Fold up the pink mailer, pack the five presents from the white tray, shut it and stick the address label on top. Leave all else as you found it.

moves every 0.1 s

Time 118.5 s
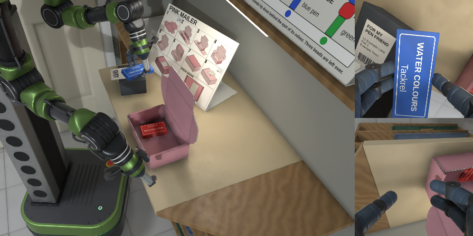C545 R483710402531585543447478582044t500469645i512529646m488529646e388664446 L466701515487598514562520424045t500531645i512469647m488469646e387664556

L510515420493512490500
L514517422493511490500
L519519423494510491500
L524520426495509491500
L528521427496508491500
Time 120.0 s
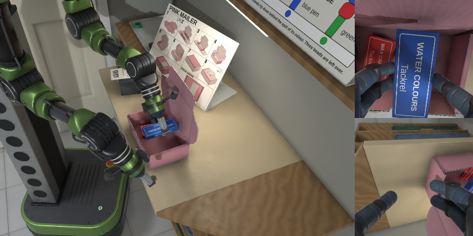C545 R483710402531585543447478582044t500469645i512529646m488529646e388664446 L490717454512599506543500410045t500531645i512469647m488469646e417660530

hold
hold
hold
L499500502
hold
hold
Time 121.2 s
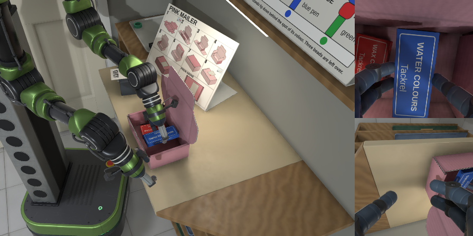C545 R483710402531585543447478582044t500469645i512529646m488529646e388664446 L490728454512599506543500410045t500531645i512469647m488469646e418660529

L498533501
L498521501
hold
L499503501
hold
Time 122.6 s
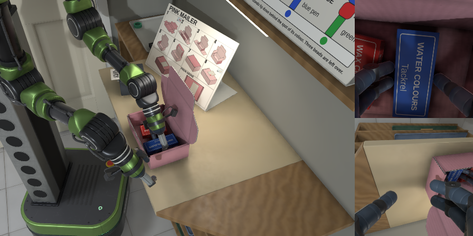C545 R483710402531585543447478582044t500469645i512529646m488529646e388664446 L490737454512599506543500410053t500535645i512466647m488465646e419659528

Li500495500
hold
Li500497500m500499500
L499486501t500501501
L499462500
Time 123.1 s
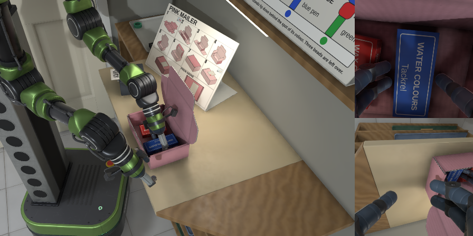C545 R483710402531585543447478582044t500469645i512529646m488529646e388664446 L490736454512599506543500410059t500538645i512461647m488463646e419659528

L492446508498498502500i500501500
L479445525493493506500
L467456544490491509500i500502500
L458468559488490511500
L457475567491495508500
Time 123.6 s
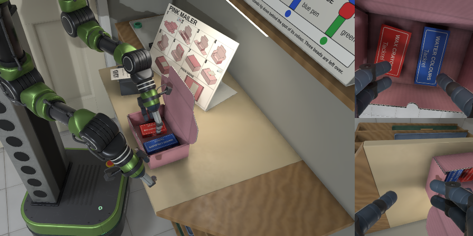C545 R483710402531585543447478582044t500469645i512529646m488529646e388664446 L484719461506600499548496413059t500539646i512462647m488463646e408663541

L461478573496502503500
L472480576504512495500
L487481579512522488500
L502485579519531484500
L517489578523537482500
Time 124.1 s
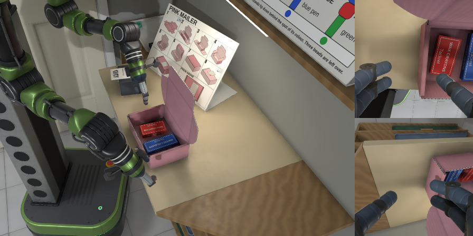C545 R483710402531585543447478582044t500469645i512529646m488529646e388664446 L472710493511599501534497406059t500539646i512462647m488463646e389664557

L525495577524538485500
L529499577523534490500
L525503579518526496500
L518505581513516502500
L506507583507505508500
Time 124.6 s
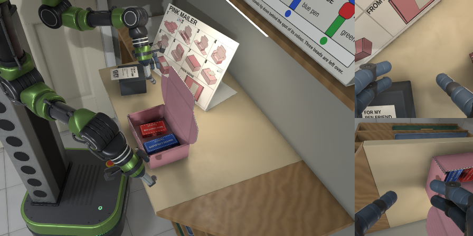C545 R483710402531585543447478582044t500469645i512529646m488529646e388664446 L481710524528594519494521402059t500539646i512462647m488463646e385663555

L495507583502495511500
L485506582498487512500
L477505582496481512500
L471504581495477511500
L468503581495475510500
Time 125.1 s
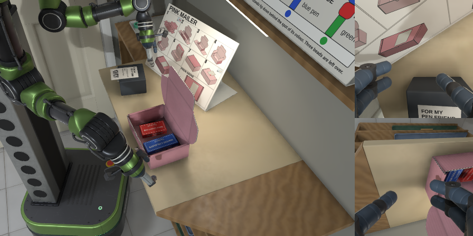C545 R483710402531585543447478582044t500469645i512529646m488529646e388664446 L476712556510598519506518402059t500539646i512462647m488463646e384663548

L467504580497476508500
L468506579499478506500
L469509579502482503500
L471511579505487501500
L474512580509494499500
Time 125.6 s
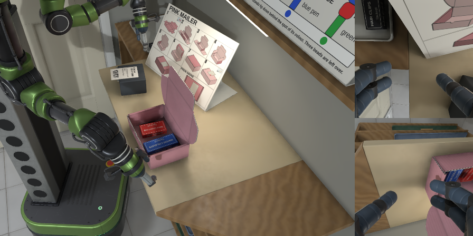C545 R483710402531585543447478582044t500469645i512529646m488529646e388664446 L463714587499598518532517407059t500539646i512462647m488463646e388664544

L478513581512501498500
L482512582515510498500
L486511582518518499500
L490509582520526500500
L493507582521534502500
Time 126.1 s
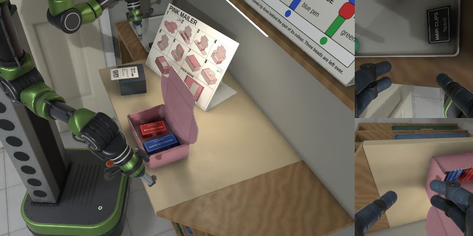C545 R483710402531585543447478582044t500469645i512529646m488529646e388664446 L456719615504594533523531408059t500539646i512462647m488463646e396664548

L496506579520543505500
L500505573518552508500
L502504564514559512500
L502504556511563515500
L500502548506564517500
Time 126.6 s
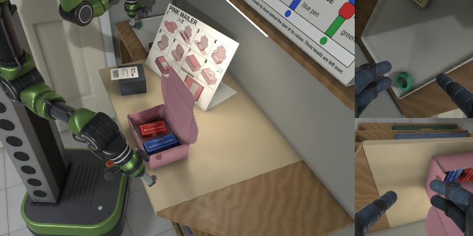C545 R483710402531585543447478582044t500469645i512529646m488529646e388664446 L456721647526585545456552427059t500539646i512462647m488463646e404664561

L496500540501563519500
L491497532496562522500
L487496525492561524500
L485494521489560526500
L484492518487559527500
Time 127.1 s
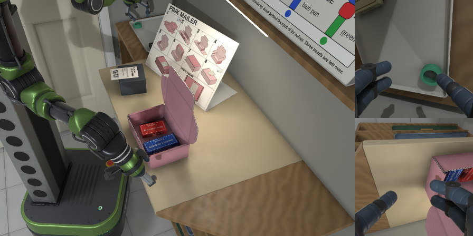C545 R483710403531585543447478582044t500469645i512529646m488529646e388664446 L453721660527595515405529488059t500539646i512462647m488463646e413659577

L484491516487558528500
L484491514487558528500
L486492511489549524500
L491494506493532516500
hold
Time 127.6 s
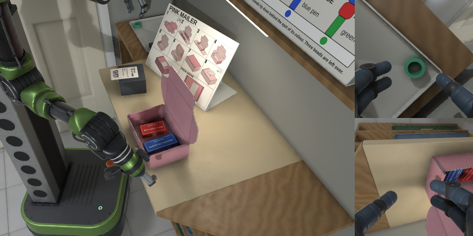C545 R483710403531585543447479582044t500469645i512529646m488529646e388664446 L448718664497599490414503550059t500539646i512462647m488463646e420654587

hold
hold
hold
L499499500500500500500
hold
hold
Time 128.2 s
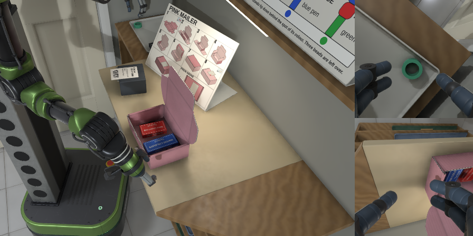C545 R483710403531585543447479582044t500469645i512529646m488529646e388664446 L447718665492599489418500557059t500539646i512462647m488463646e421654588

L502513503t500503500i500498500m500497500
L505527506
L506539508
L505542507
L502538504i500499500
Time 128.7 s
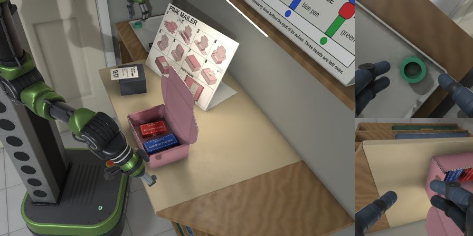C545 R483710403531585543447479582044t500469645i512529646m488529646e388664446 L449730667491599488418500557064t500541646i512461647m488461646e424651592

L500531502
L499520500
hold
hold
hold
hold
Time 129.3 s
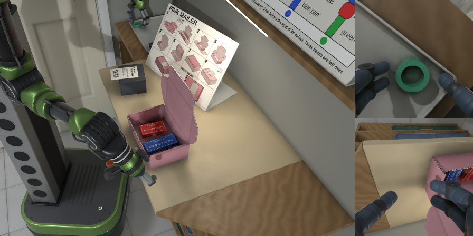C545 R483710403531585543447479582044t500469645i512529646m488529646e388664446 L449737668492599489418500557064t500541646i512460647m488460646e426648596

hold
Lt500500499
hold
L498499498
hold
hold
L499499499t500500501
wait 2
Lt500492500i500508500m500508500
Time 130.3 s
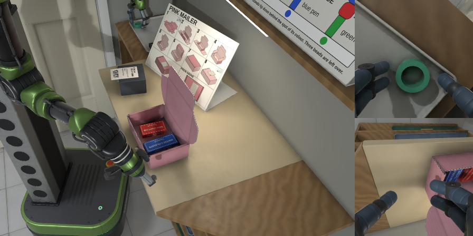C545 R483710403531585543447479582044t500469645i512529646m488529646e388664446 L448737667492599489418500557063t500541646i512460647m488460646e426648595

Lt500488500i500512500m500512500
Lt500488500i500512500m500512500
Lt500493500i500507500m500507500
L500488499501496498500t500494498i500504499m500504499
L501468497503489495500t500489497i500508498m500508498
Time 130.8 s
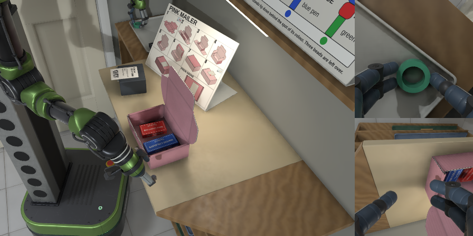C545 R483710403531585543447479582044t500469645i512529646m488529646e388664446 L449736667492599489418500557040t500528646i512472647m488472646e425649595

L504458493505478489500
L506464488508466483500t500494499m500505500
L508479484510456478500t500493498i500508498m500505499
L510491482511450476500t500492498i500509498m500506499
L511497480511448475500t500490497i500510498m500507498
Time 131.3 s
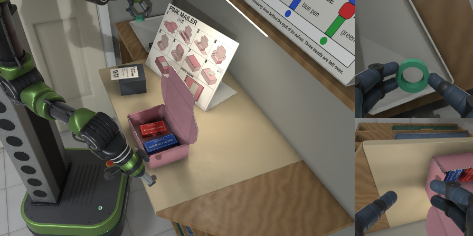C545 R483710402531585543447479582044t500469645i512529646m488529646e388664446 L452725664516599503403516516036t500526645i512473646m488474646e418656585

L511499478511447476500t500489497i500511498m500508498
L509498474509446477500
L506496470507445478500m500509498
L503493465504444480500t500490498m500508499
L499490459500443482500t500489497i500511497m500509498
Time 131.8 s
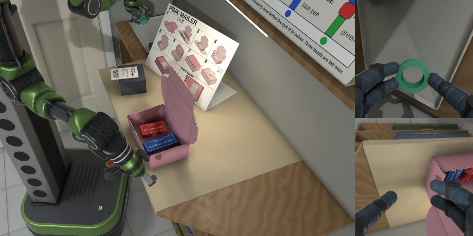C545 R483710402531585543447479582044t500469645i512529646m488529646e388664446 L457724654531588535424546453035t500526645i512473646m488474646e409662569

L497488450496444484500m500508498
L496486440493444486500
L497486430490448489500
L498485423487452492500
L501486419486459495500
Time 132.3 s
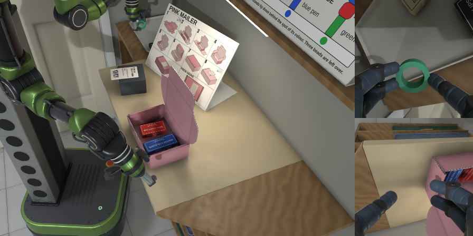C545 R483710402531585543447479582044t500469645i512529646m488529646e388664446 L456719631515587547485549414035t500526645i512473646m488475646e399664551

L504487418485467497500
L507489418486476500500
L511490419488483502500
L515491419490490503500
L518492419493496503500
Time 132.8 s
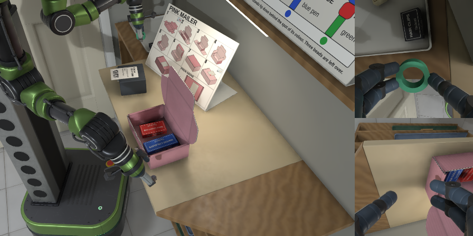C545 R483710402531585543447478582044t500469645i512529646m488529646e388664446 L460714599501594535517534407035t500526645i512473646m488475646e389664543

L521493419495501502500
L525493419497505501500
L527493420499508499500
L528491421501509497500
L525489421500508495500
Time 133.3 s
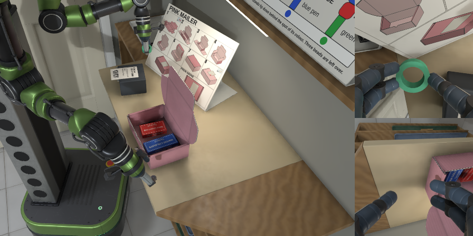C545 R483710402531585543447478582044t500469645i512529646m488529646e388664446 L471712567501595532512531406035t500526645i512473646m488475646e384663548

L521486420499505493500
L515483419496499493500
L507480419492492493500
L498478421486484496500
L489477424481476499500
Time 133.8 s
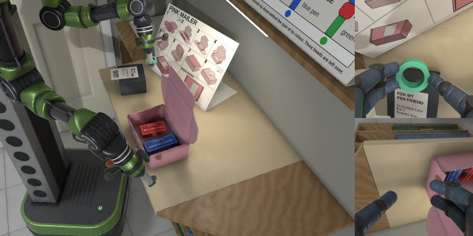C545 R483710402531585543447478582044t500469645i512529646m488529646e388664446 L477706539508595529515527405035t500526645i512473646m488475646e386664553

L485477425476470504500
L484479425473465508500
L489487423474467510500
L497498421477472510500
L507512422485481506500
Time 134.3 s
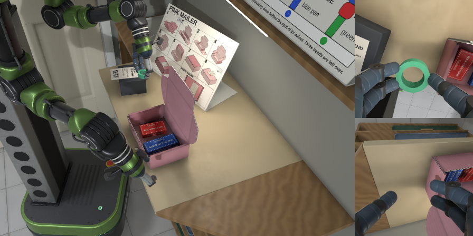C545 R483710402531585543447478582044t500469645i512529646m488529646e388664446 L472699508495600499552502415035t500526645i512473646m488475646e389664555

L514526425493492500500
L518534430502502493500
L520538436508511487500
L519536443512516484500
L517532451513518484500
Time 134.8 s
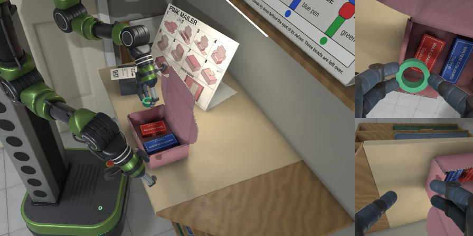C545 R483710402531585543447478582044t500469645i512529646m488529646e388664446 L479711478500600497554497416035t500526645i512473646m488475646e402664548

L513524463510515487500
L509515478506510491500
L504506490
hold
L500500500
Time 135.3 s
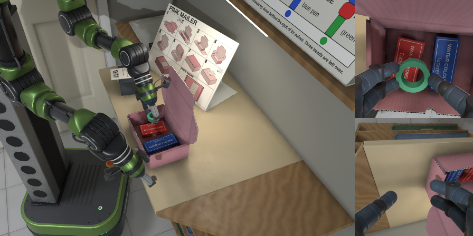C545 R483710402531585543447478582044t500469645i512529646m488529646e388664446 L483717469512599506542500409035t500526645i512473646m488475646e407664542

L500500501500500499500
hold
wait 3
L499499501
L499499502
hold
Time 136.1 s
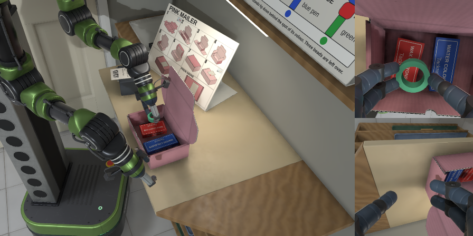C545 R483710402531585543447478582044t500469645i512529646m488529646e388664446 L483717469513599506542500409035t500526645i512473646m488475646e407664542

hold
hold
L499512502t500489497m500509497
L499524502
L499533502
L500533502t500493499i500508498m500505499
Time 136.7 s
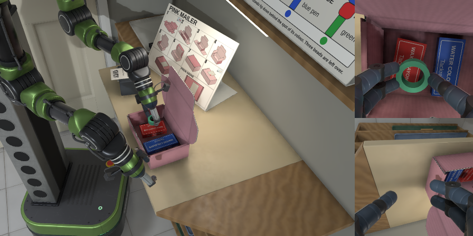C545 R483710402531585543447478582044t500469645i512529646m488529646e388664446 L483723469512599506542500409035t500526645i512473646m488475645e407664542

L500529501
L500524501
L499516501
hold
hold
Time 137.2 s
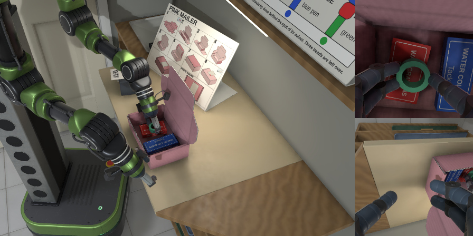C545 R483710402531585543447478582044t500469645i512529646m488529646e388664446 L483732469513599506542500409035t500527645i512473646m488475646e407664542

hold
hold
Lt500494499i500506499m500504499
Lt500498500i500502500m500501500
Lt500501500i500499500m500499500
Lt500502500i500498500m500498500
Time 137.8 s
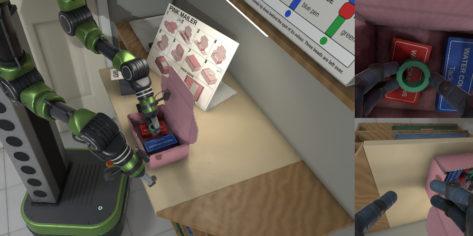C545 R483710402531585543447478582044t500469645i512529646m488529646e388664446 L483732469513599506542500409038t500528646i512472647m488474646e407664542

Lt500503500i500497500m500496500
Lt500504500i500496500m500495500
Lt500508500i500493500m500492501
hold
Li500496500
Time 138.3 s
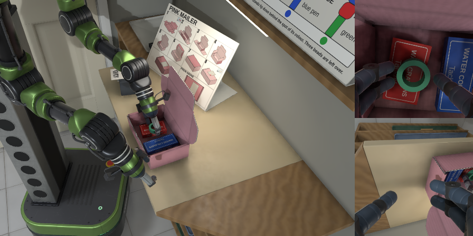C545 R483710402531585543447478582044t500469645i512529646m488529646e388664446 L483732469513599506542500409053t500536646i512466647m488466647e407664542

hold
L499496501m500498500
L497476504500499500500m500499500
L493455510499497501500
L485447526497491501500
L478452544496486502500
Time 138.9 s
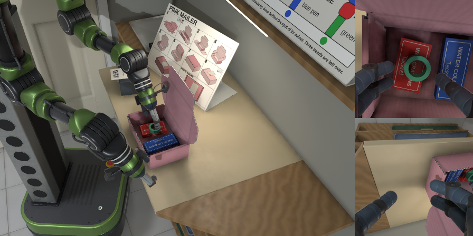C545 R483710402531585543447478582044t500469645i512529646m488529646e388664446 L481722472512599505545499411055t500537646i512465647m488465647e404664545

L475462561498484503500
L477468570500484505500
L481475575503486506500
L485479577506488507500
L488483579509491508500
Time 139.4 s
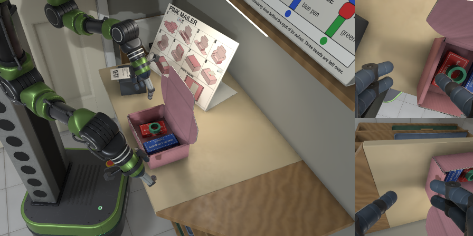C545 R483710402531585543447478582044t500469645i512529646m488529646e388664446 L473709498505600506562502421055t500537646i512465647m488465647e389664557

L490485581511494509500
L491486582512496510500
L491487582512497510500
L492488583511497510500
L494488583509496510500
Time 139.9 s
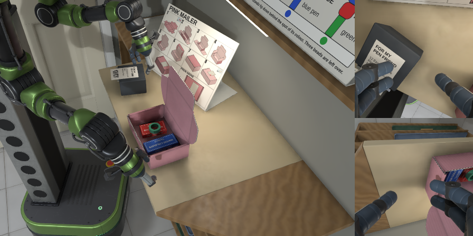C545 R483710402531585543447478582044t500469645i512529646m488529646e388664446 L468704530492598519565520427055t500537646i512465647m488465647e380663556

L495486583508494509500
L495484583506491507500
L494481582506487505500
L492479581505482502500
L491479581505477499500
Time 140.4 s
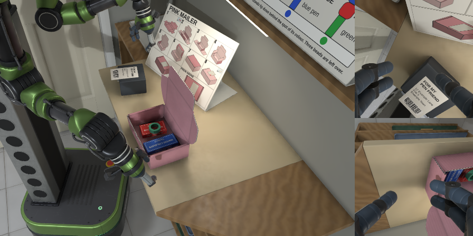C545 R483710402531585543447478582044t500469645i512529646m488529646e388664446 L466697562480595524572531438055t500537646i512465647m488465647e382663549

L490479582505471496500
L491482582505467493500
L492486583506464490500
L497494583506466489500
L503502584507471489500
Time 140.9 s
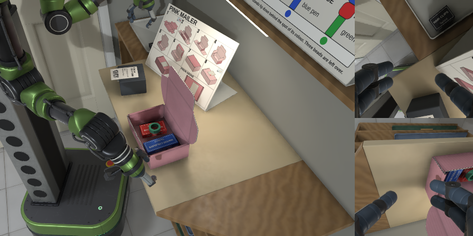C545 R483710402531585543447478582044t500469645i512529646m488529646e388664446 L462691590478596520592527472055t500537646i512465647m488465647e388664545

L512512582506480491500
L518521579504491494500
L525530573502503497500
L530537567499514500500
L536542561497525501500
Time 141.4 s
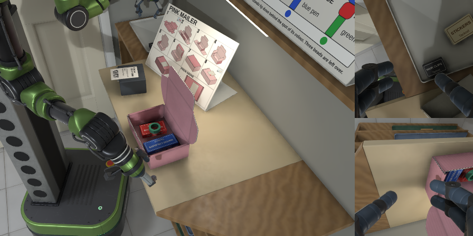C545 R483710402531585543447478582044t500469645i512529646m488529646e388664446 L469699623484596521597519488055t500537646i512465647m488465647e402664554

L540543555495535500500
L546540547492544497500
L551535539490550492500
L552528531489551489500
L548520522489548487500
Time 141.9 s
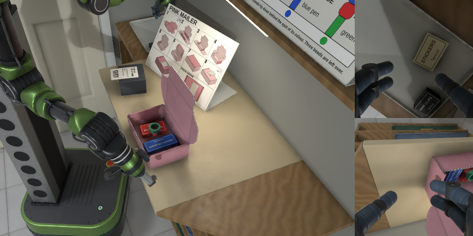C545 R483710402531585543447478582044t500469645i512529646m488529646e388664446 L487715642498599516575512435055t500537646i512465647m488465647e420658577

L533511513491534489500
L518504506
hold
hold
hold
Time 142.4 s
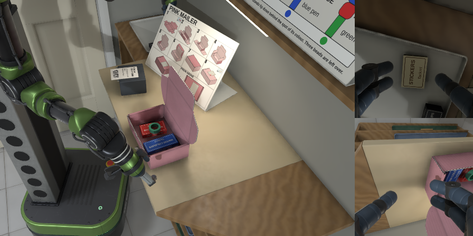C545 R483710403531585543447479582044t500469645i512529646m488529646e388664446 L496718645511599507553500416055t500537646i512465647m488465647e427651589

hold
hold
hold
L499498499
L499498498
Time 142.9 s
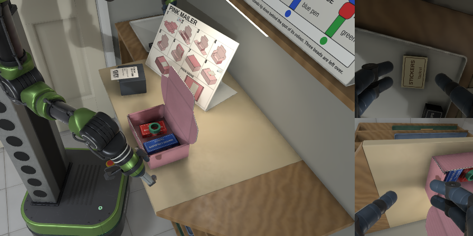C545 R483710403531585543447479582044t500469645i512529646m488529646e388664446 L496718645511599507554500416055t500537646i512465647m488465647e427651589

hold
hold
hold
hold
L494514496t500506500i500493500m500493500
L489528494
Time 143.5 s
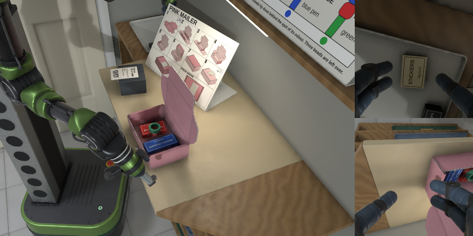C545 R483710403531585543447479582044t500469645i512529646m488529646e388664446 L496720644511599507554500416060t500539646i512462647m488462647e427652588

L487539493
L489540495
L493536497i500499500
L497531498
L499520499
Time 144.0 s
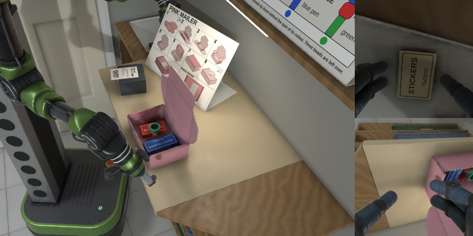C545 R483710403531585543447479582044t500469645i512529646m488529646e388664446 L492735643511599507554500416067t500543646i512458647m488458647e427651589

hold
hold
L499500499
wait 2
Lt500492500i500508500m500508500
Lt500488500i500512500m500512500
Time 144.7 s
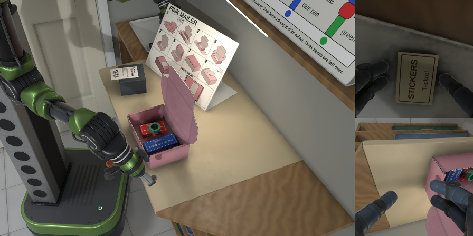C545 R483710402531585543447479582044t500469645i512529646m488529646e388664446 L493737643511599507554500416066t500542646i512459647m488459647e428651590

Lt500488500i500512500m500512500
Li500511500m500512500
Lt500496499i500502500m500503500
Lt500492498i500505499m500504499
Lt500486496i500508498m500507498
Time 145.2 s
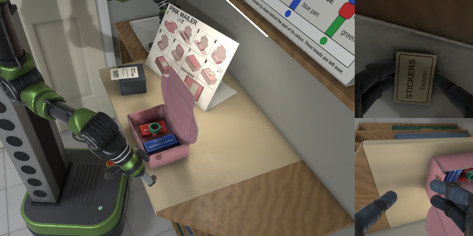C545 R483710402531585543447479582044t500469645i512529646m488529646e388664446 L493737643511599507554500416047t500532646i512468647m488468647e428651589

Li500510497m500508498
Lt500486497i500512497m500510498
Lt500487497m500511498
L497486498501499500500
L494464496502495501500t500488497
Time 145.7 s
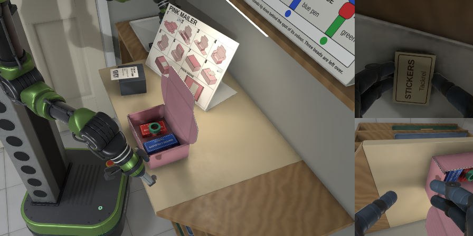C545 R483710403531585543447479582044t500469645i512529646m488529646e388664446 L492735643511599508554500416045t500530645i512469646m488469646e427651589

L483449491505486504500
L467448482508472508500
L452454472511462510500
L445457462511457509500
L445456455510458507500
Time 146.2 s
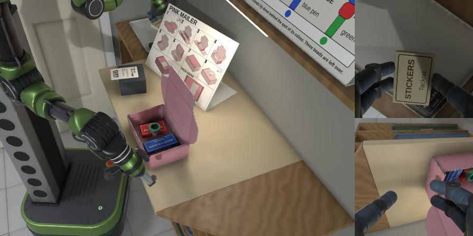C545 R483710402531585543447479582044t500469645i512529646m488529646e388664446 L478717634495598520582516444044t500530645i512469646m488469646e413661569

L450455449507463504500
L456456444505471503500
L462461439502480503500
L469468433499491505500
L478478426496502507500
